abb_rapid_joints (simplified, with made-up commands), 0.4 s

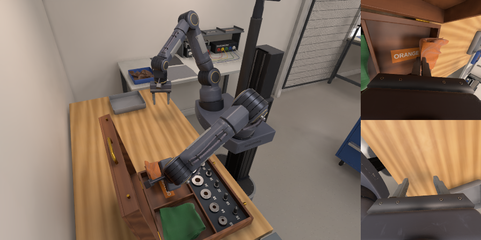R joints -9 19 11 109 -26 61 -36, 401 -140 147, 0 0 -100, 94 -35 0, 66. L joints 26 45 8 68 10 73 -24, 552 294 77, 0 -58 -81, 0 -81 58, 4. Torso joints 484. Base. Camera 731 810 772, -34 -72 -60, -91 41 2
T_ROB_R: MoveAbsJ [-9.1,19.4,10.7,109.2,-25.7,61.2,-35.7], v10, fine, tool0;
T_ROB_R: g_MoveTo 66.1;
T_ROB_L: MoveAbsJ [25.8,45.3,7.6,67.7,9.8,73.1,-23.5], v10, fine, tool0;
T_ROB_L: g_MoveTo 3.5;
Set_torso [484.5];
Set_base [0.0,0.0,0.0];

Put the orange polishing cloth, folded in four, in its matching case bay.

T_ROB_L: MoveAbsJ [30.6,49.5,8.7,62.5,11.9,76.9,-28.2], v80, fine, tool0;
T_ROB_L: g_MoveTo 5.6;
Set_base [0.0,0.1,0.0];
